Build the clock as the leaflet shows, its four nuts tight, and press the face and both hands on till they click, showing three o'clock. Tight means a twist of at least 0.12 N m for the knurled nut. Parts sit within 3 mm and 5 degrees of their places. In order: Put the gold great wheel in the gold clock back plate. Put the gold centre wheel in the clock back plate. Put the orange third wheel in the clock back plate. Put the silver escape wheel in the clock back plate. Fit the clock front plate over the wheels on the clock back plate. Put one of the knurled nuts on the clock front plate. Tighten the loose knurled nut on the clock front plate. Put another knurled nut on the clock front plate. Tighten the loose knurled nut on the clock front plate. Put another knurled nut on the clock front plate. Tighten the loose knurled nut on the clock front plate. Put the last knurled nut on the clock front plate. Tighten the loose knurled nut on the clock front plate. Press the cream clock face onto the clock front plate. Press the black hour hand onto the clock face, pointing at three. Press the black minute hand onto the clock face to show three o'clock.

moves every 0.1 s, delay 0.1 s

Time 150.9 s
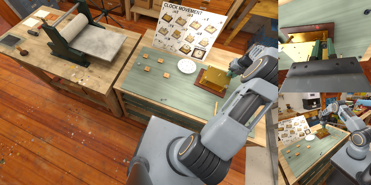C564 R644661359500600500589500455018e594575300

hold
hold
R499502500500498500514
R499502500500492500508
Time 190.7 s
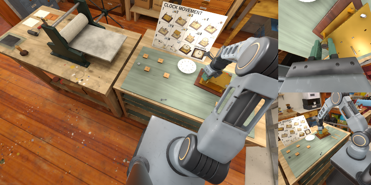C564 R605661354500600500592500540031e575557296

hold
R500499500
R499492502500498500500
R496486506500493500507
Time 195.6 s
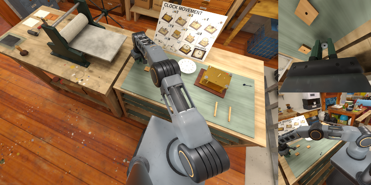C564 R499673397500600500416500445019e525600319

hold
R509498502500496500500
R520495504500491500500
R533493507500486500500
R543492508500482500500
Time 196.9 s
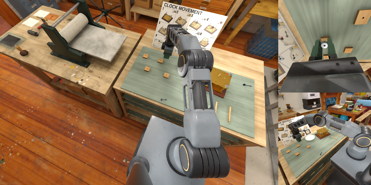C564 R555664400500600500483500402019e553585320

R557490487499474500500
R557491485500475500500
R556491482500474500500
R555491479500474499500
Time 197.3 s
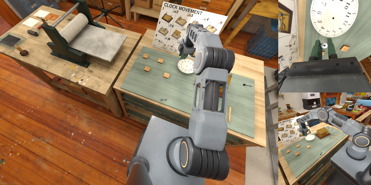C564 R580660394500600500522500402019e565579316

R554491476500474499500
R553491474500474500500
R549492473499475500500
R542494474499478500500
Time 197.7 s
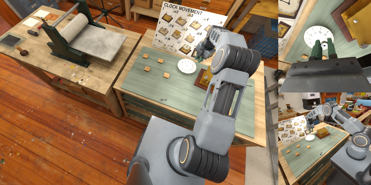C564 R604656383500600500558500418019e576573309

R532496478500482500500
R522497484500487500500
R511499492
R503500498
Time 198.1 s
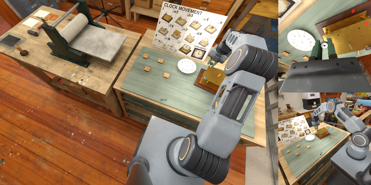C564 R616654375500600500575500434019e580571306

hold
hold
R500507500500499500500
R499514500
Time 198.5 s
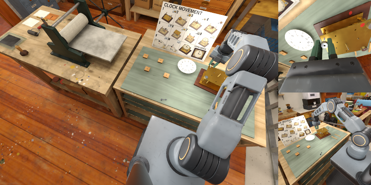C564 R617655375500600500576500435019e580571306

R500514500
R500510500500505500500
R500505500500525500500
R500502500500547500500
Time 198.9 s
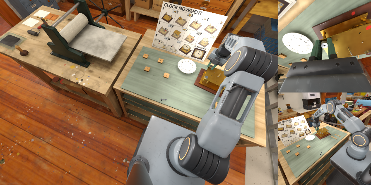C564 R617660375500600500565500424019e581573307

R500501500500557499500
R500501500500559499500
R500501500500559500500
R500501500500558500500
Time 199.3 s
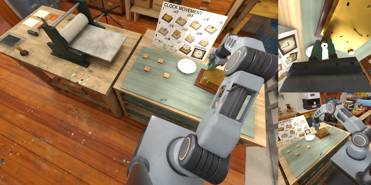C564 R617660375500600500493500400019e581573307

R500501500500558500500
R500501499500559500500
R500502499500559500500
R500502499500559500500
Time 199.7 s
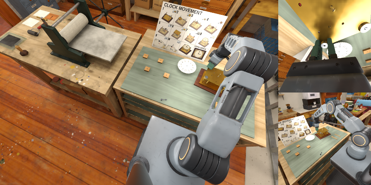C564 R617660375500600500412500453019e581574307

R500502499500559500500
R500502499500559500500
R500502499500558500500
R500502499500558500500
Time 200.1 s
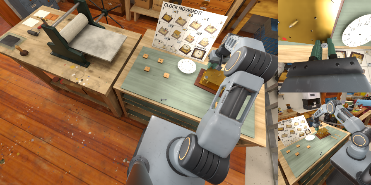C564 R617660375500600500408500539019e581574307

R500502499500559500500
R499502499500559500500
R499502499500559500500
R499502499500559500500
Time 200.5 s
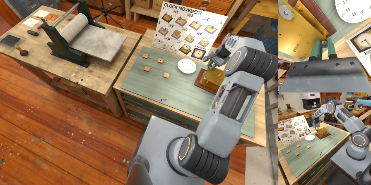C564 R617660375500600500474500597019e581573307

R499502499500558500500
R499502499500558500500
R499502499500559500500
R499502499500559500500
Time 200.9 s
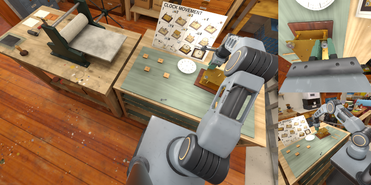C564 R617660375500600500559500581019e581573307

R499502500500559500500
R499502500500559500500
R499502500500558500500
R499502500500554500500
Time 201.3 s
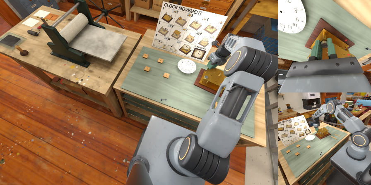C564 R617660375500600500600500504019e581573307

R499502500500534500500
R499502500500512500500
hold
hold
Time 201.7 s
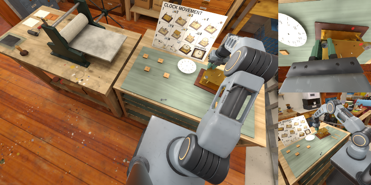C564 R617660375500600500596500474019e581573307

R500502500500497500515
R500502500500490500507
R500502500500470500500
R500501500500451500500
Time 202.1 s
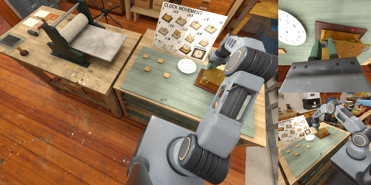C564 R617661374500600500600500495030e581573307

R500499500500443500500
R500499501500441500500
R500500501500441500500
R500500500500441500500
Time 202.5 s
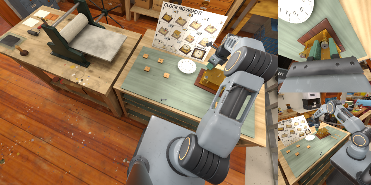C564 R617660375500600500567500574026e581573307

R500499500500441501500
R500499500500441501500
R500500500500442500500
R500500500500442500500
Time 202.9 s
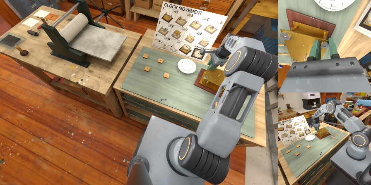C564 R617660375500600500484500599026e581573307

R500500500500441500500
R500500500500441500500
R500500500500441500500
R500500500500442500500
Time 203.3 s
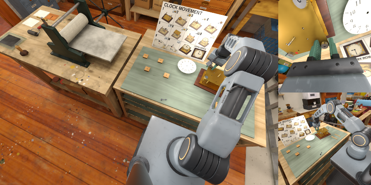C564 R617660375500600500412500548026e581573307

R500500500500442500500
R500500500500441500500
R500500500499441500500
R500500499499441500500
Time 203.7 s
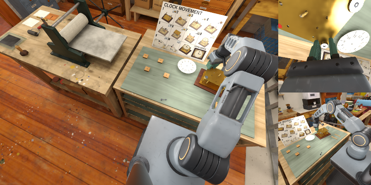C564 R617660375500600500408500462026e581574307

R500500500500441500500
R500500500500442500500
R500500500500442500500
R500500500500441500500
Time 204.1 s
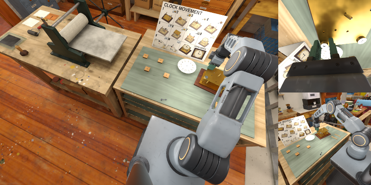C564 R617660375500600500472500404026e581574307

R500500500500441500500
R500500500500446500474
R500500500500469500500
R501500500500497500500
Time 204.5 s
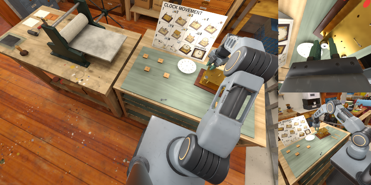C564 R617660375501600500542500409026e581573307

R501500500500527500500
R500500500500549500500
R500500499500557500500
R500500499500559500500
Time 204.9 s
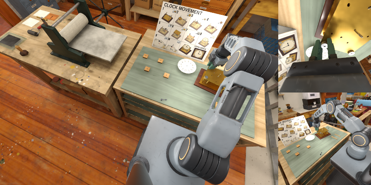C564 R617660375500600500483500402018e581574307

R500500499500559500500
R500500499500559500500
R500500499500559500500
R500500499500558500500
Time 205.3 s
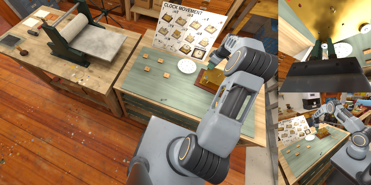C564 R617660375500600500412500453018e581574307

R500500499500558500500
R500500499500559500500
R500500499500559500500
R500500499500559500500
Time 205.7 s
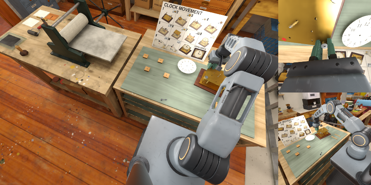C564 R617660375500600500408500539018e581574307

R500500499500559500500
R500500499500559500500
R500500499500559500500
R500500500500558500500
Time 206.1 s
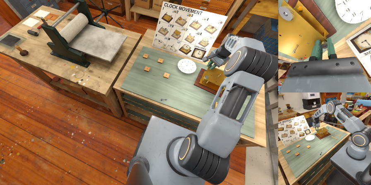C564 R617660375500600500474500596018e581573307

R500500500500558500500
R500500500500559500500
R500500499500559500500
R500500499500559500500
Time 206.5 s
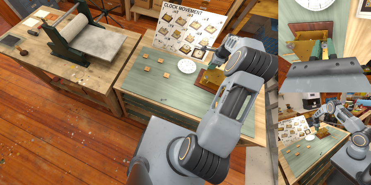C564 R617660375500600501559500581018e581573307

R500500499500559500500
R500501500500559500500
R500501500500559500500
R500501500500554500500
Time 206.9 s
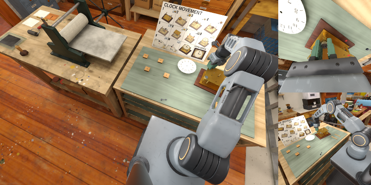C564 R617660375500600501600500504018e581574307

R500501500500533500500
R500501500500512500500
hold
hold
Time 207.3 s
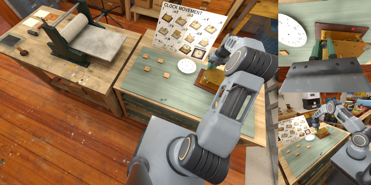C564 R617660375500600501596500474018e581573307

R500500499500497500514
R500500500500490500508
R500500500500471500500
R500500500500451500500
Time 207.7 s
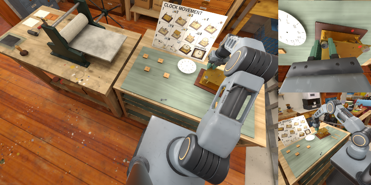C564 R617661375500600500599500486027e581573307

R500500500500442500500
R500500500500441500500
R500500500500442500500
R500500500500442500500
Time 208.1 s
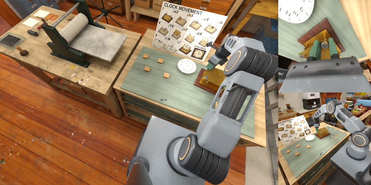C564 R617661375500600500567500574026e581573307

R500500500500441500500
R500500500500441500500
R500500500500441500500
R500500500500441500500
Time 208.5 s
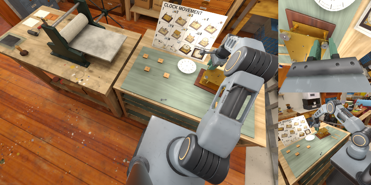C564 R617661375500600500483499599026e581573307

R500500500500442500500
R500500500499442500500
R500500500499441500500
R500500500500441500500
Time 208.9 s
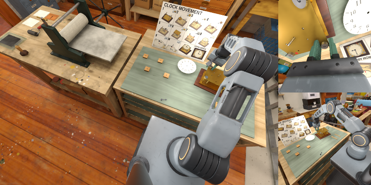C564 R617661375500600500413500548026e581574307

R500500500500441500500
R500500500500442500500
R500500500500442500500
R500500499500441500500
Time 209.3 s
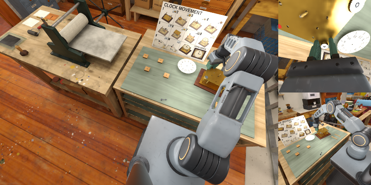C564 R617661375500600500407500462026e581574307

R500499500500441500500
R500500500500441500500
R500500500499441500500
R500500500499442500500
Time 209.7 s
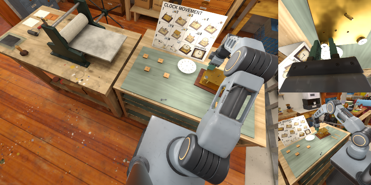C564 R617661375500600500473500404026e581574307

R500500500500442500500
R500500500500446500474
R500500500500469500500
R500500500500497500500
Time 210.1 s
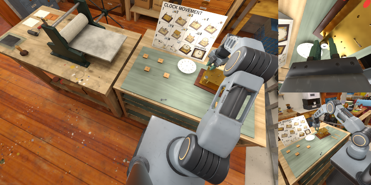C564 R617661375501600500542500409026e581574307

R500500500500527500500
R500500500500549500500
R500500500500557500500
R500500499500558500500
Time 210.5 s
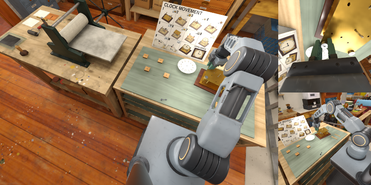C564 R617661375500600500493500400019e581574307

R500500499500559500500
R500500499500559500500
R500500499500559500500
R500500499500559500500
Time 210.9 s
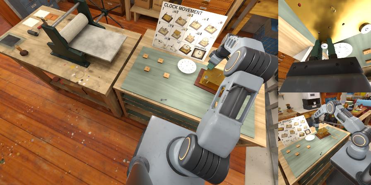C564 R617661375500600500412500453019e581574307

R500500499500559500500
R500500499500559500500
R500500499500559500500
R500500499500558500500
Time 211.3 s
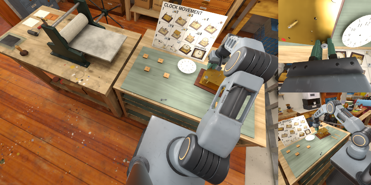C564 R617661375499600500408499540019e581574307

R499500499500558500500
R499500499500559500500
R499500499500559500500
R499500499500559500500
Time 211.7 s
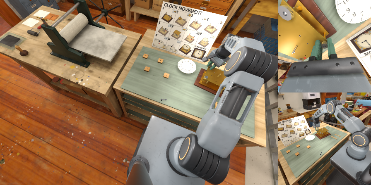C564 R617661375500600501474499596019e581574307

R499500499500559500500
R499500499500558500500
R499500500500558500500
R499500500500559500500
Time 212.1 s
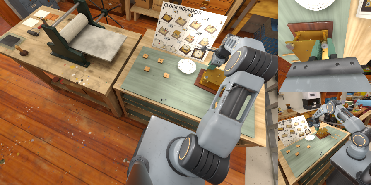C564 R617661375500600501559499581019e581573307

R499500500500559500500
R499500500500559500500
R500500500500559500500
R500500500500555500500
